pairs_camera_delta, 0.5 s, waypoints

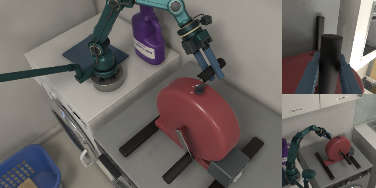R 223 -55 730, 53 83 18, 41 -6 -91, 30. Camera 805, -8 -63 -77

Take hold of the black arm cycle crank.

position x=-22 y=+8 z=+55 rotation rx=+4.4 ry=-3.6 rz=+2.4 grip=+15
